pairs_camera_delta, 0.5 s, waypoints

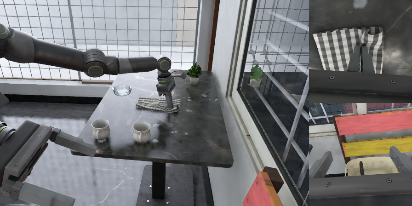R -125 115 416, 92 37 13, -6 47 -88, 110. L 75 9 1198, 20 88 42, -36 47 -81, 3. Camera 1288, 1 -88 -47

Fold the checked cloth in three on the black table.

R: position x=+0 y=+0 z=+0 | L: position x=+0 y=+0 z=+0 grip=+2
